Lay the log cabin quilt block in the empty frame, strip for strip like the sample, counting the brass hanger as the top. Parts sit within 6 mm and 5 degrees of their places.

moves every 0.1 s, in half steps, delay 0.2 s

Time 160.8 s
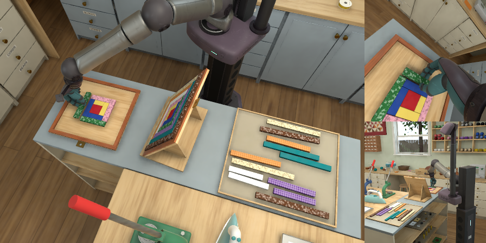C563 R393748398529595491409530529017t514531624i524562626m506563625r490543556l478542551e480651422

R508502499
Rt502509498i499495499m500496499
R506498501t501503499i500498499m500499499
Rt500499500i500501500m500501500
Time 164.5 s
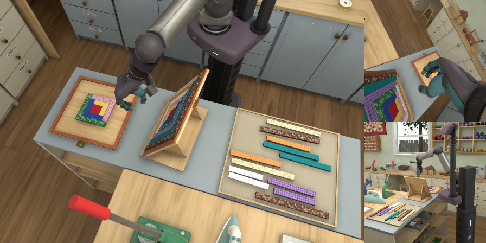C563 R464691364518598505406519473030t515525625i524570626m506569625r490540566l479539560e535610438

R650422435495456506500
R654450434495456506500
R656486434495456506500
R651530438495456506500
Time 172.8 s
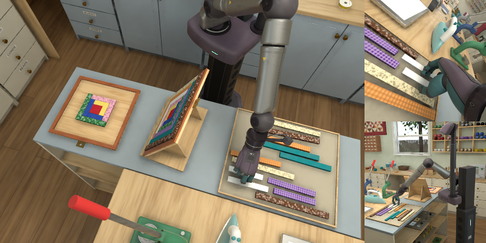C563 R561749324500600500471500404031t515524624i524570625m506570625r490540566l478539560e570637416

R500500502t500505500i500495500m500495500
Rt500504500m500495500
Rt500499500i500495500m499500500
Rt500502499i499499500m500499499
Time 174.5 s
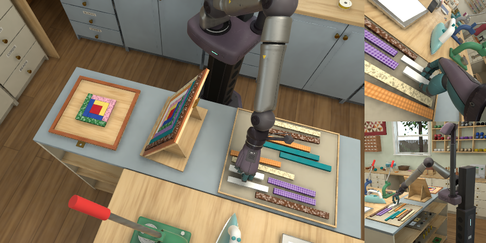C563 R561746324500600500471500404017t515531624i523563625m507563625r491540558l479540553e570636417

hold
hold
Rr500501499l500501499
hold
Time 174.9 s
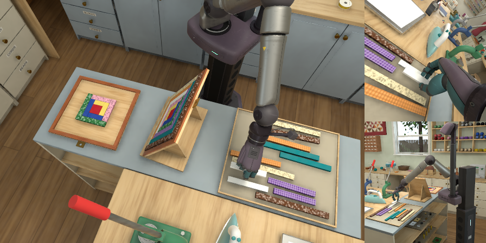C563 R561738324500600500471500404017t515531624i523563625m506563625r490541557l478541552e567631420

hold
R493474505r500502499
R483448510
R468412515498498500500
R456386519
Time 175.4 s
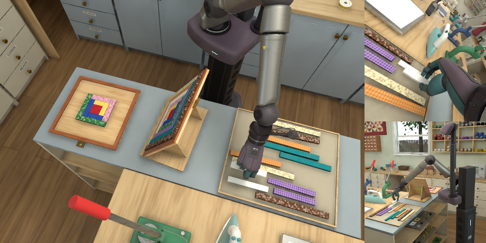C563 R560737324500600500471500404017t515531624i523563625m506563625r490543556l478542551e567630421

R443362522498498500500
R435348527496498500500
R424342532496496500500
R418342536496496500500
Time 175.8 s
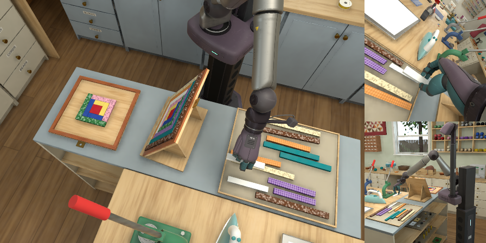C563 R553718327500600499472499404017t515531624i523563625m506563625r490543556l478542551e559620428

R409348541496496498500
R403354546496496498500
R392364553494494497500
R383376558494494499500
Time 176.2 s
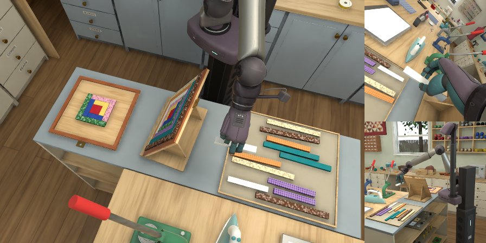C563 R539693332501600496474496404017t515531624i523563625m506563625r490543556l478542551e546609442

R370396567494496499500
R361416574494496499500
R353444581494496499500
R348470586492496499500
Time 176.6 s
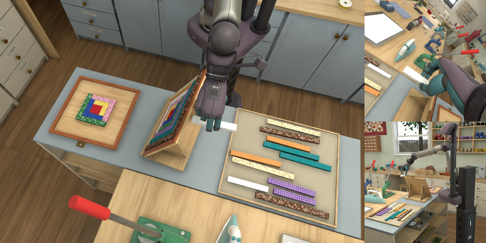C563 R520673341502600493476493403017t515531624i523563625m506563625r490543556l478542551e537603456

R348500588492498501500
R350526591492498503500
R356550591492500503500
R360566592492500503500
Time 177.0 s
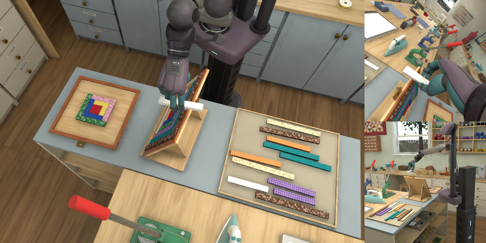C563 R495669354502599488478489403017t515531624i523563625m506563625r490543556l478542551e532601466

R366580590492502503500t500511497i500496499
R372590589491502505500
R378600588491504505500
R382606586491504507500e435518469
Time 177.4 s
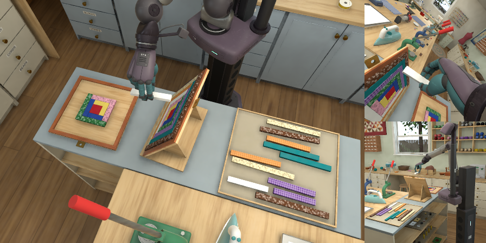C563 R472680368501599484478485404017t515531624i524563625m506563625r490543556l478542551e528601467

R386612586491504507500
R388616585491504507500
R392618587493504507500
R394620585493504507500
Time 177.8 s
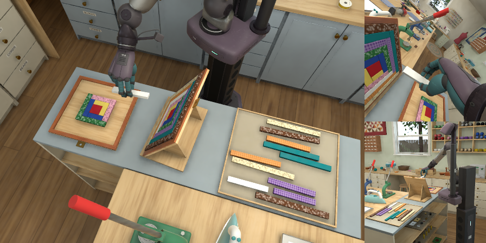C563 R453698382498598479477479405017t515531624i524563625m506563625r490543556l478542551e518603462

R398620586493504507500
R400622586493504507500
R405620584493504505500
R409616583e384582498
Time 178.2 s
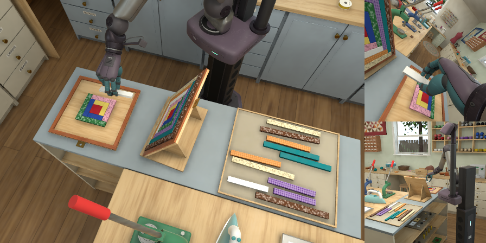C563 R435718395494597476475475406017t515531624i524563625m506563625r490543556l478542551e500610459

R420604574496502504500e397580501
R431588565
R448568551
R464548538498502502500
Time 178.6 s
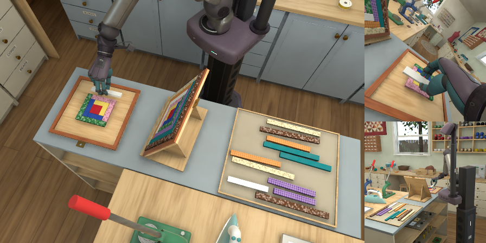C563 R420737408492596473474472408017t515531624i524563625m506563625r490543556l478542551e481623458

R480528522
R491512513
hold
hold
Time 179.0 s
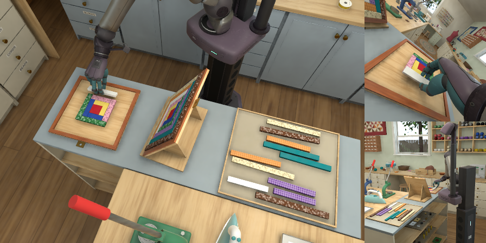C563 R414745414491596472474471408017t515531624i524563625m506563625r490543556l478542551e472631460

R502498500
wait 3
R504498498
R504498498500498500500
hold
hold
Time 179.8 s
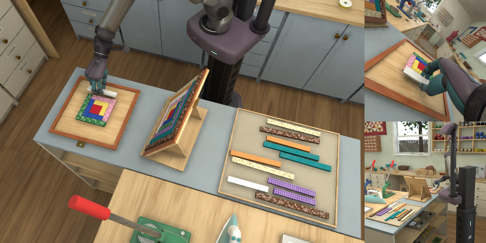C563 R414745414491596472474471408017t515531624i524563625m506563625r490543556l478542551e471631460

Rm500493497
hold
hold
R502512502
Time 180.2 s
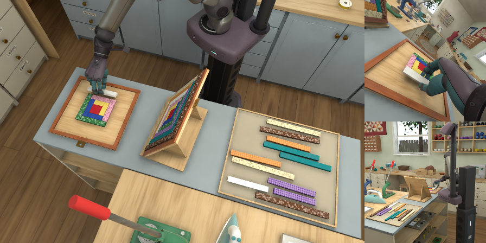C563 R414745414491596472474471408017t515531624i524563625m506563625r490543556l478542551e471631460

R502522502
R502528504
R502522502500500502500
R500514500
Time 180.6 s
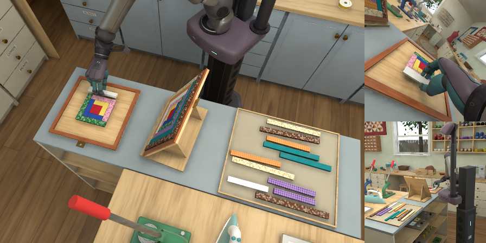C563 R414747414491596472474471408017t515531624i524563625m506563625r490543556l478542551e471632460

R500506496
R501502494
R501500494t500508498i500497499m500495498
Rt500503500i500499500m500498500
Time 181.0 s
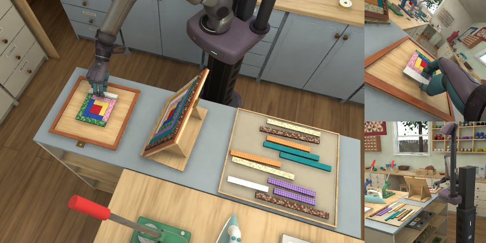C563 R414749414491595472475470408017t515531624i524563625m506563625r490543556l478542551e469634460

Rt500499500i500501500m500501500
Rt500497500i500504500m500503500
Rm500504500
Ri500502500
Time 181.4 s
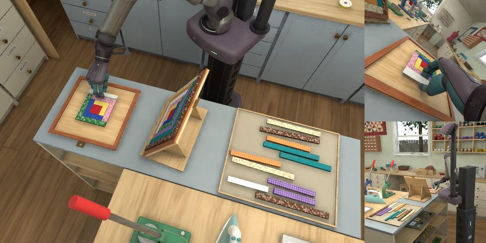C563 R413750413491596472475470408020t515529625i524564625m506564625r490543556l478542551e469635459

Rt500499500r500498502l500499502
Rt500499500r500499504l500499503
Rr500498507l501498506
Rl500499504
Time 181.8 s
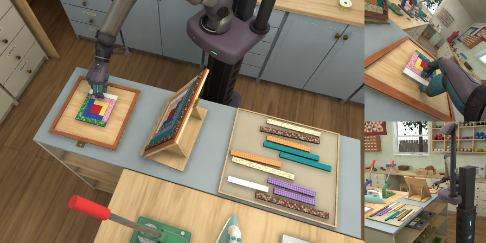C563 R413750413491595472475470408024t515527625i524567625m506567625r490542557l478541552e469635459

Ri500501500r500500504
Rr500500502l500500502
Rr500500502
hold
Rr500500502l501500501
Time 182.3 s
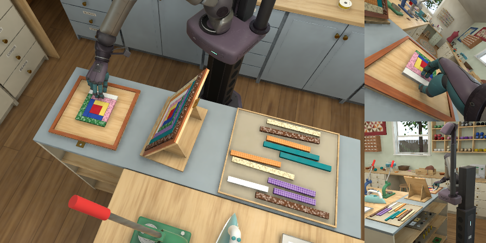C563 R413750413491596472475470408025t515527625i524567625m506567625r490541564l478540557e469635459

R502492500r500499501
R502480500r500499501l500500501
R509468495t500499500i500501500m500501500l500499501
R524458486
R543446470500500498500m500501500
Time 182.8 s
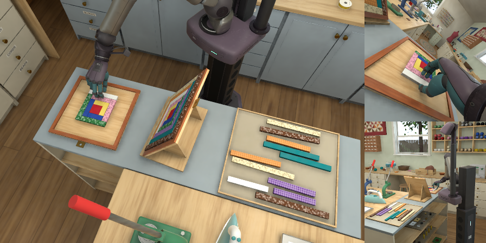C563 R413748413490596472475470408026t515527625i524568625m506567625r490540566l479540559e469634459

R565430453502498498500
R585414439
R600400428504498496500
R607390423504498496500
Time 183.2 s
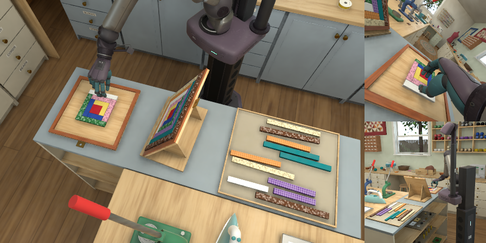C563 R420739408491596472475471408027t515526625i524568625m506568626r490540566l479539559e476627459

R609386421507496495500
R611386421507496495500
R611386419507496493500
R611386417505496492500
